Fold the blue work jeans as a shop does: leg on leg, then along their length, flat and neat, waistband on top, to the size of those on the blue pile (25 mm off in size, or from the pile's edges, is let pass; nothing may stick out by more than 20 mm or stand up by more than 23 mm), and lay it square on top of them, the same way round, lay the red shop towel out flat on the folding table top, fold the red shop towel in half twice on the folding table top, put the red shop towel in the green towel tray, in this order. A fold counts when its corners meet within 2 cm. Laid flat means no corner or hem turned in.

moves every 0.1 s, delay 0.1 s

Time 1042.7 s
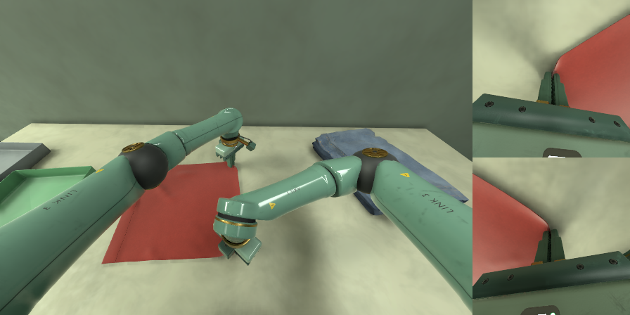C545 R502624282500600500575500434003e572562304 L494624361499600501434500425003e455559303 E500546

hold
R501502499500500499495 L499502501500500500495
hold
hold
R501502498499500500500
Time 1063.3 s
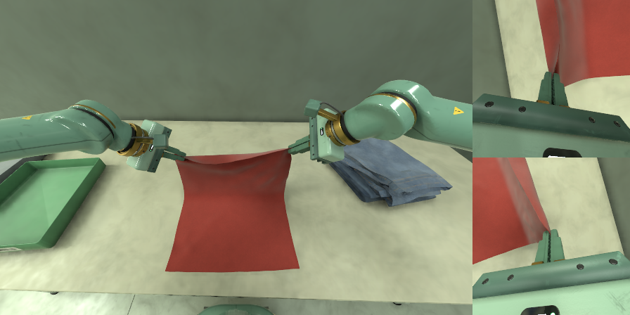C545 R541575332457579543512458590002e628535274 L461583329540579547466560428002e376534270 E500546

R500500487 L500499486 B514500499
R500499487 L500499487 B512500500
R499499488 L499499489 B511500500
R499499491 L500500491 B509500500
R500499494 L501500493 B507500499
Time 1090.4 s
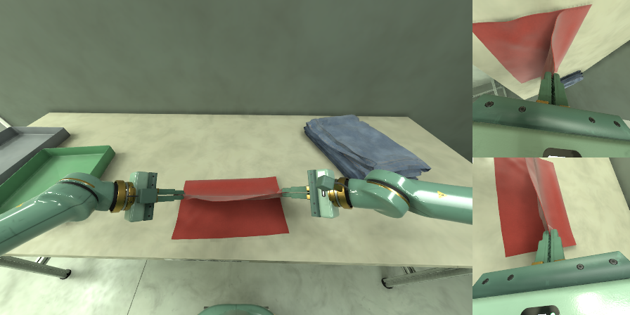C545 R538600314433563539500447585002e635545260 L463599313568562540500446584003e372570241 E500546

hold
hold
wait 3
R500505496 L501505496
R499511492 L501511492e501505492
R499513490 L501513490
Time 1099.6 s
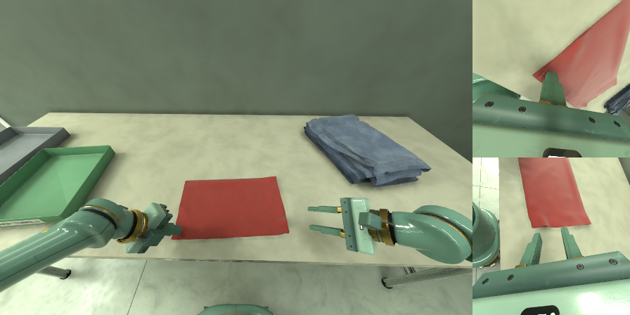C545 R554606298433563539500447585036e641542235 L461621295545586524560451564000e376579239 E500546

hold
L499501498
L498502497
L497502497
L498501497
L498502497
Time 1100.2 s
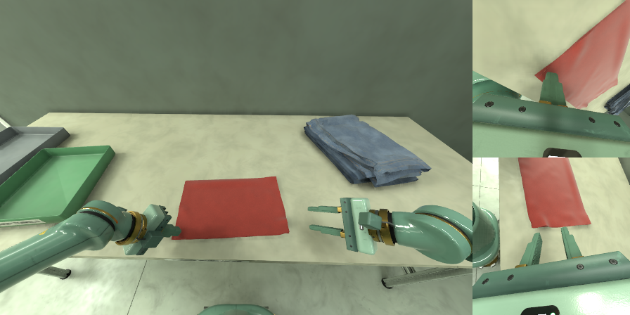C545 R554606298433563539500447585036e641542235 L460622294545586524560451564000e375578238 E500546

L499502498
L499503498
L499503498
L499503498
hold
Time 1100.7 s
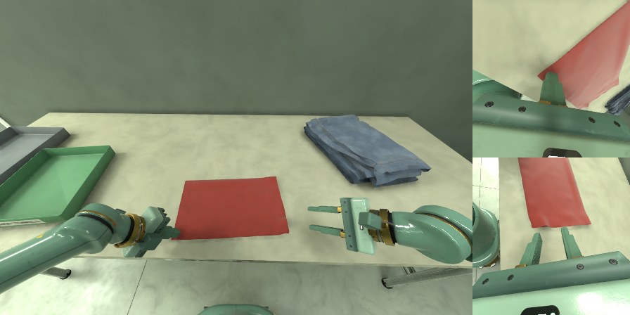C545 R554606298433563539500447585036e641542235 L460623293545586525560451563000e375577237 E500546

hold
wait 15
L500496501
L500489504499499501500
L500486507
L501486508
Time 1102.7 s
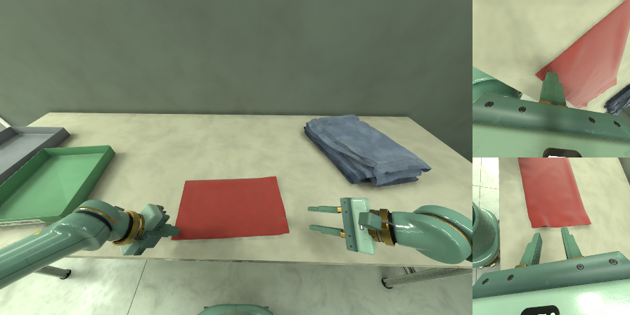C545 R554606298433563539500447585036e641542235 L460619295544587524560452564000e375577239 E500546

L502487509
L503488511
L504489513
L504489514
L504490516
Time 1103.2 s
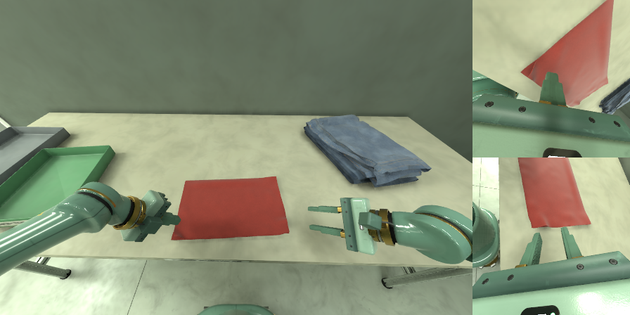C545 R554606298433563539500447585036e641542235 L461613301544587524560452564000e377578246 E500546

L503492516
L502495510
hold
hold
hold
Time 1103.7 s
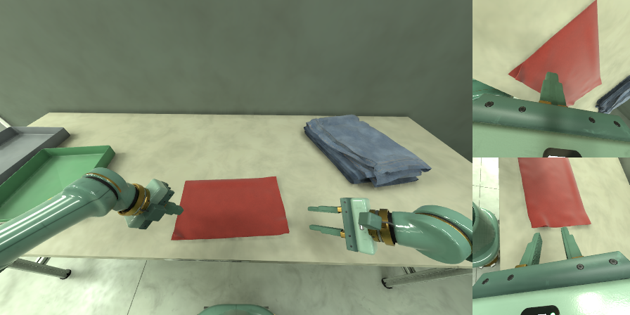C545 R554606298433563539500447585036e641542235 L462611306544587524560452564000e379578250 E500546

R493499504502495496505 L503496504500503502514
R487498508503491491500 L507493508499506504512
R485497510503489489500 L509492511499508505500
R485497510503489489503 L509493511498508505505
R485498509504489489500 L509493510499508505500
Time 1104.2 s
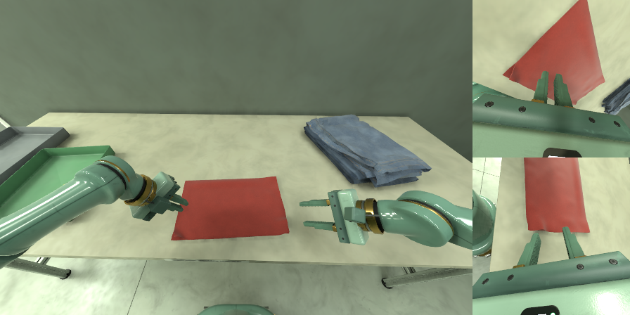C545 R548605302437571533479444581044e639545246 L465608309540590518569457559017e384579260 E500546

R485499509504489490503 L509494511499507505506
R485499509504489490500 L510495511499507505500
R485500508503489489500 L510496510499508505506
R484500505503489489500 L510497509499508506500
R484500502504489489505 L510497509499507506506
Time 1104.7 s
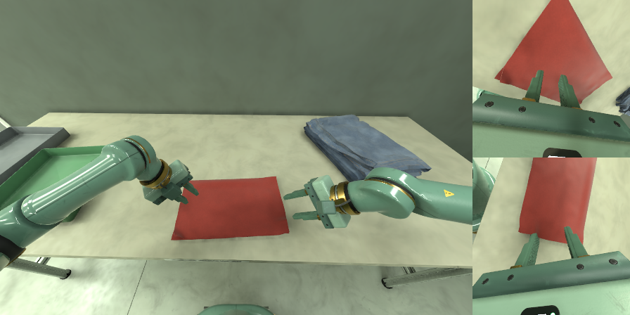C545 R540605306446580525453446570047e633546263 L471606315533594511580466549029e392578273 E500546

R484501500504489489500 L511497510499507505500
R483501498503489490500 L512498510499508505505
R482501498503489490500 L512498510499508505500
R482501499504489489505 L512498510499507505506
R481502498504489489500e473490533 L512498510499507505500
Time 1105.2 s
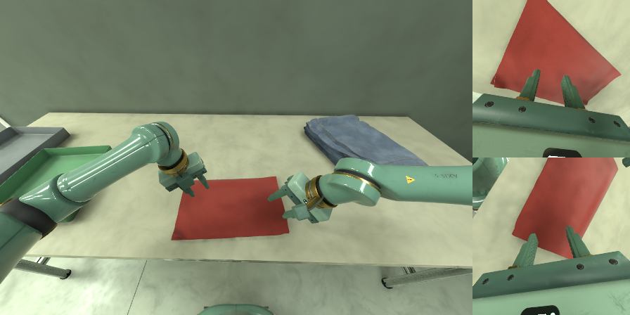C545 R530606306458588521430453554057e623545280 L477605320525597505589475538046e401575284 E500546

R481501498503489489500 L511499510499508505505
R481501498503489489500 L511500509499508505500
R480502497503489489504 L511500509499507505504
R480502497504489490500 L512501509500506504500
R481502497504489490503 L513502509500506504504e521500510
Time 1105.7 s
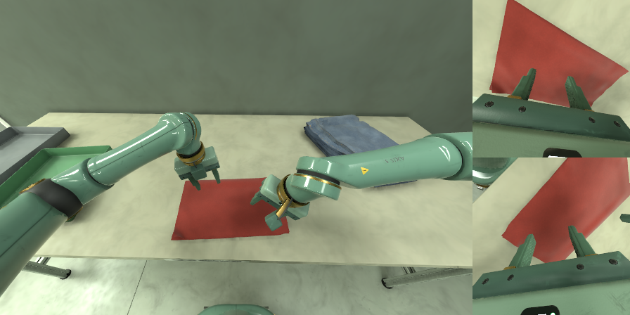C545 R520607305472594520413466535061e605539295 L483606325516599500595484525055e411572292 E500546

R481502497503489490500 L514503509499506504500
R480502497503489490500 L515504509499506504504
R479502497504489489500 L515505509500507505500
R478501496504489489504 L515505509500507505504
R477501495504489490500 L517506509499506504500
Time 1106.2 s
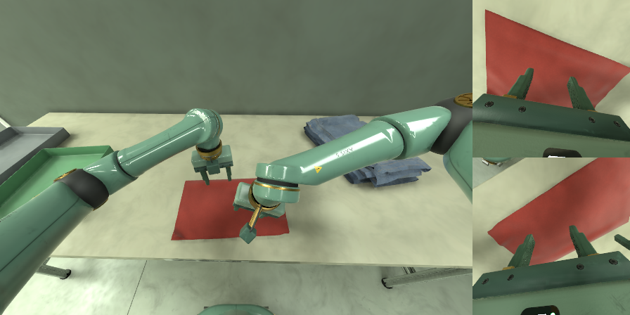C545 R508608304486597522403483514068e583533305 L491608330508600496599493514067e424571297 E500546

R478502493503489490503 L517506509499506504504
R478503492503489489500 L517506509500507504500
R480504493503490490500 L516506508500506504500
R487503495502493494500 L510505505
L504502501501501501500
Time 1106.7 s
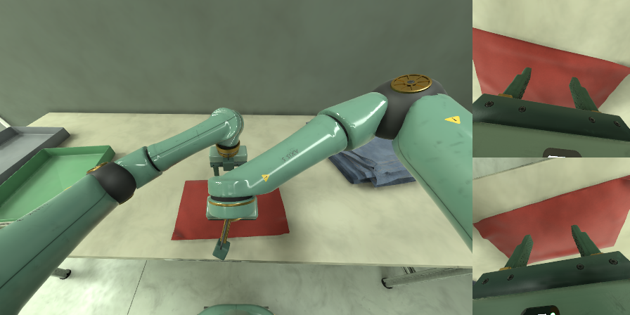C545 R498610300499597526400500496071e562529307 L499612334500600494600500504071e437570300 E500546

hold
hold
R499505500 L499504500
R499512499 L499509501
R500514499 L500512501
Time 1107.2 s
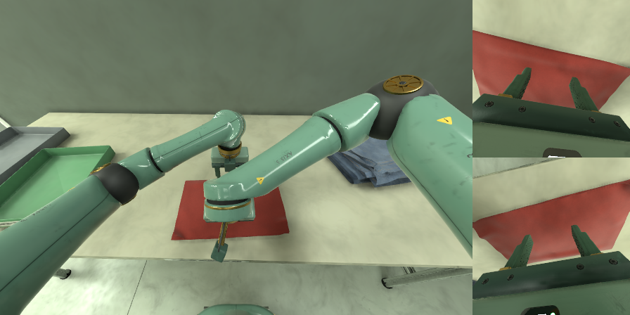C545 R498612300498597526400500496071e561531307 L499614335500600494600500503071e437571299 E500546

R500513499 L500512500
R500513500 L500512499
R499513500 L500512499
R500513499 L500512500501501499500
R501513499 L500510501e502510494
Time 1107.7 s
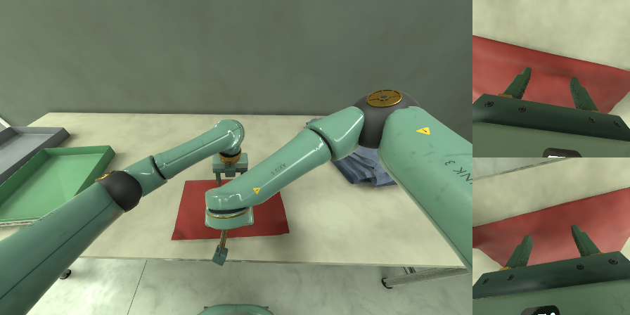C545 R498620300498597526400499495071e560536307 L499621335500600495600500503071e437575297 E500546

R500508499 L500506500
hold
hold
L500500500
hold
hold
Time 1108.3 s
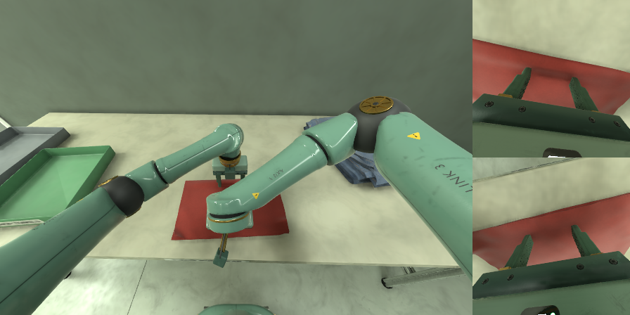C545 R498622300498597526400499495071e559537307 L499623335501600495600499503071e438577296 E500546

R501501499 L500500499
R501502499 L500502499
R500503500 L500503500
R500503500 L500503500
R500503500
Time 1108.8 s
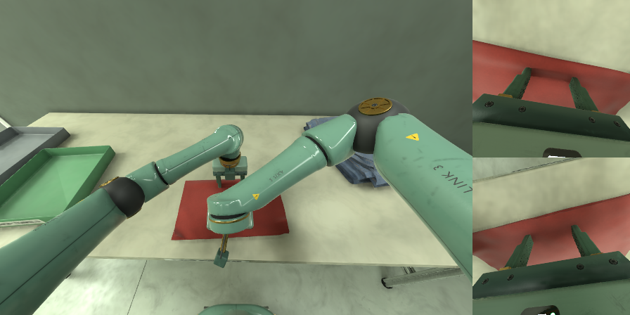C545 R498623300498597526400499495071e559538307 L499624335501600495600499502071e438578296 E500546

R500503499 L501502499
R500503499 L500502499
R500503499 L500503499
hold
hold
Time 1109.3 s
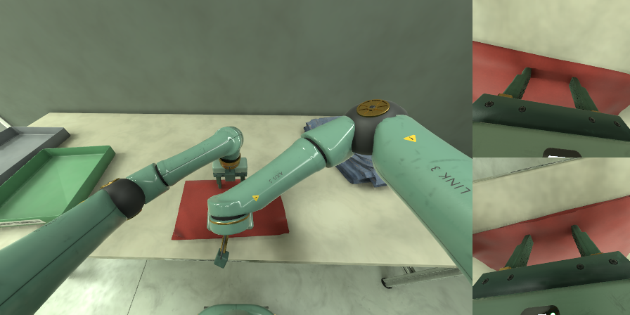C545 R498624300498597526400499496072e559539308 L499625335501600495600499503071e438579295 E500546

hold
R500503499500500500495 L500501500500500500495
L500501499
hold
R500502500500500500497
hold
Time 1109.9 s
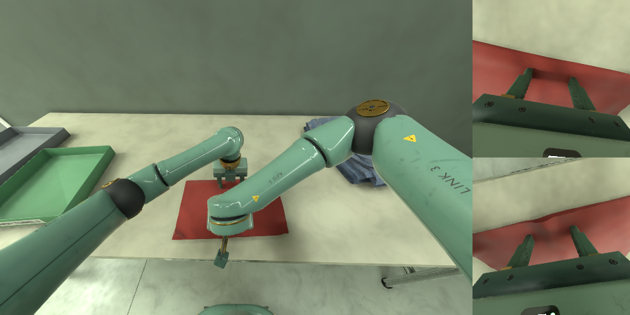C545 R498624300498596526400499496064e559539308 L499625335501600496600499503066e438579295 E500546

hold
R500502499500500500497 L500501499499500500495
hold
hold
hold
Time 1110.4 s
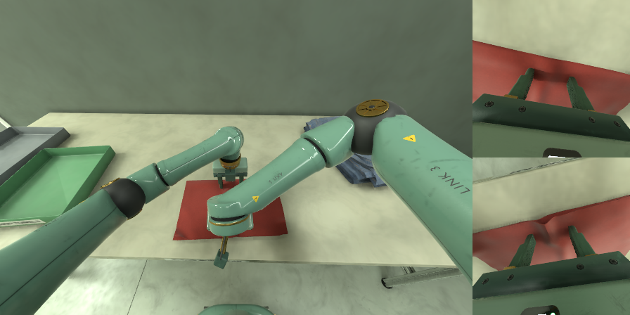C545 R498624300498596527400499496062e559539308 L499625335501600495600499503061e438578295 E500546

R500503500499500500495 L500501500500500500495
hold
R500502500500500500497
R500502500500500500494 L500501499500500500495
hold
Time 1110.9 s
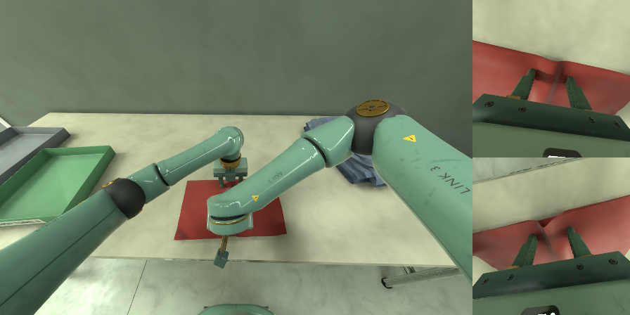C545 R498624300498597526400499496051e559539308 L499625335501600495600500503051e438578296 E500546

hold
R501502500500500500495 L500501500500500500494
hold
R500502500500500500495 L500501500499500500495
hold
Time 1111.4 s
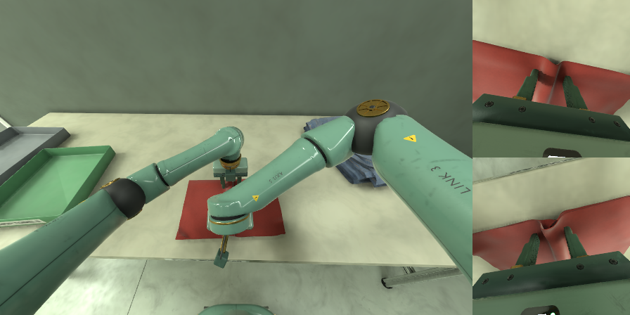C545 R498624300498597526400499496042e559539308 L499625335501600495600500503041e439578296 E500546

hold
hold
R500502500500499500494 L500501499500500500495
hold
R500502499500500500500
hold
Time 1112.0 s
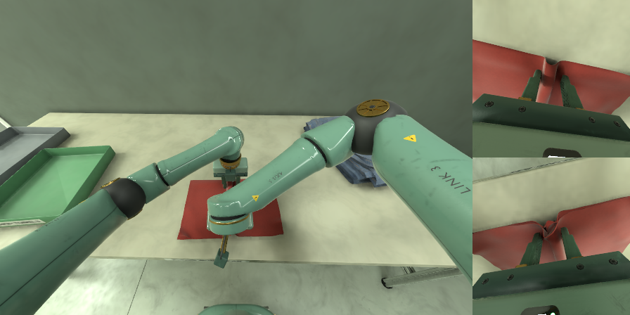C545 R498624300498597526400499496036e559539308 L499625335501600495600500503036e439578296 E500546

hold
hold
R500503500500500500495 L500501500500500500495
hold
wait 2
R500502499500500500495 L499501499500500500495
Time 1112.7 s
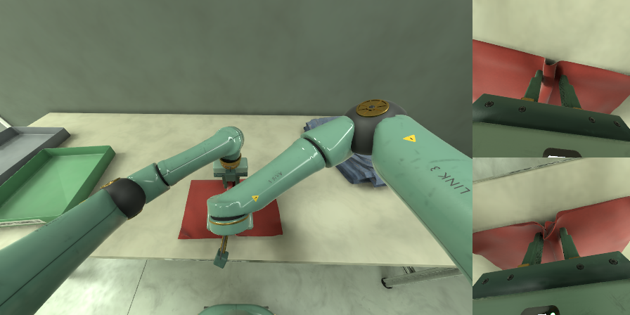C545 R498624300498596526400499496031e559539308 L499625335501600495600500503031e439578296 E500546

hold
L500501500
L500501500
R501503500500499500494 L500501500500500500495
hold
hold
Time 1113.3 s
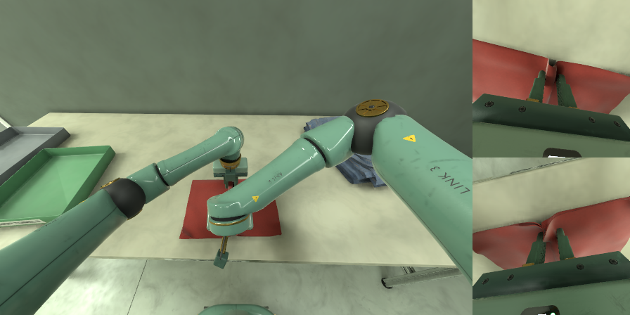C545 R498624300498596527400499495021e559538308 L499625335501600495600499503022e438578296 E500546

L500501500500500500497
R500502500499500500496 L500501499500500500495
hold
hold
hold
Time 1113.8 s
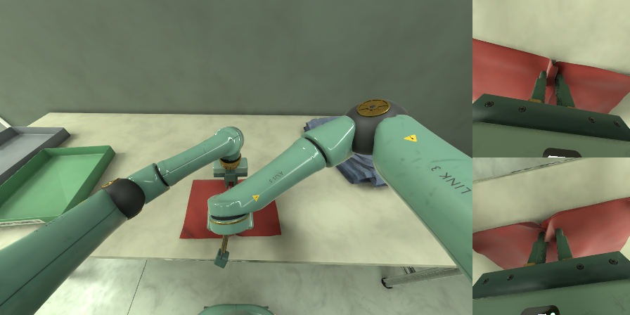C545 R498624300498597526400499495018e559539308 L499625335501600496600499503017e438579295 E500546

hold
hold
R500502499500500500494 L500501500499500500495
hold
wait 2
R500503500500500500495 L500501500500500500495
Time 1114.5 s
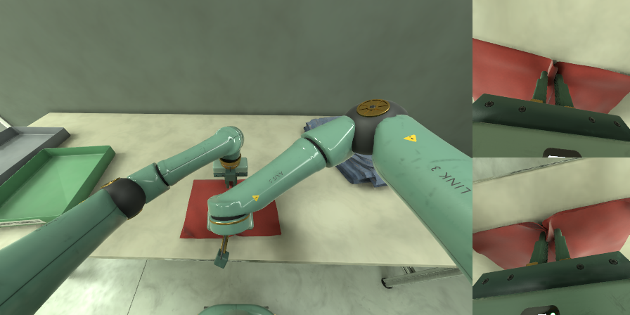C545 R498624300498597526400499496013e559538308 L499625335501600495600499503014e439578296 E500546

hold
L500501500500500500497
hold
hold
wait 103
R500493500 L500491500
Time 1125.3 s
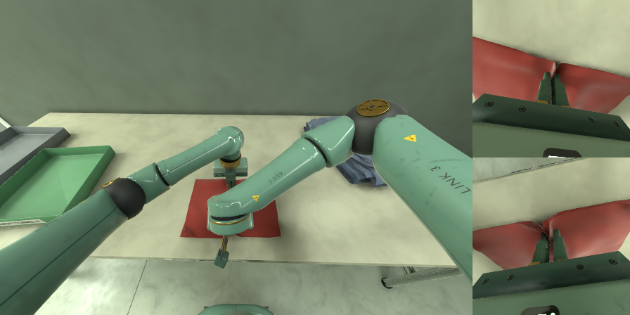C545 R498624300498596526400499496008e559538308 L499625335501600495600499503004e439578296 E500546

R501483501 L500481500
R502476501500500500495 L502475500
R503476500e508486499 L504475499
R504476500 L505476500
R505477500 L506478500
